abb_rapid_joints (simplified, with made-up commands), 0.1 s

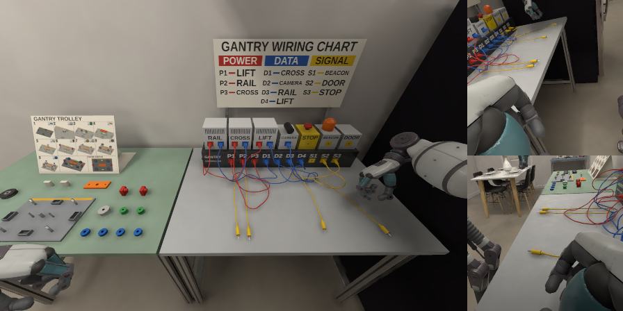R joints 88 60 -71 57 123 -109 -72, 607 -546 81, -58 8 -81, 12 99 1, 12, tips 24 36 133, 26 81 136, 8 54 93. L joints 105 115 -97 134 122 -61 -49, 301 409 144, -22 -14 -97, -51 86 0, 12, tips 24 -35 133, 26 -81 136, 9 -54 93. Torso joints 477. Base. Head 0 37. Camera 205 0 603, 80 0 -60, 0 -100 0
T_ROB_R: MoveAbsJ [87.8,60.3,-71.1,57.1,122.8,-108.8,-71.8], v10, fine, tool0;
T_ROB_R: g_MoveTo 11.5;
T_ROB_R: Set_thumb [23.7,35.8,133.0];
T_ROB_R: Set_index [26.0,81.2,135.6];
T_ROB_R: Set_middle [8.4,54.2,92.6];
T_ROB_L: MoveAbsJ [104.9,115.0,-96.5,134.0,121.5,-60.6,-49.2], v10, fine, tool0;
T_ROB_L: g_MoveTo 11.9;
T_ROB_L: Set_thumb [24.2,-35.2,133.5];
T_ROB_L: Set_index [26.0,-81.2,135.5];
T_ROB_L: Set_middle [8.8,-54.0,92.7];
Set_torso [477.3];
Set_base [0.0,0.0,0.0];
Set_head [0.0,37.1];

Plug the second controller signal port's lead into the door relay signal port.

T_ROB_R: MoveAbsJ [88.7,57.9,-75.6,57.3,117.2,-114.9,-82.5], v200, fine, tool0;
T_ROB_R: g_MoveTo 11.6;
T_ROB_R: Set_thumb [23.8,35.6,133.0];
T_ROB_R: Set_index [26.0,81.2,135.5];
T_ROB_R: Set_middle [8.4,54.2,92.7];
T_ROB_L: MoveAbsJ [104.9,115.0,-96.6,134.0,121.6,-60.6,-49.3], v20, fine, tool0;
T_ROB_L: Set_thumb [24.1,-35.3,133.5];
T_ROB_L: Set_middle [8.8,-54.0,92.8];
Set_head [-0.2,37.1];
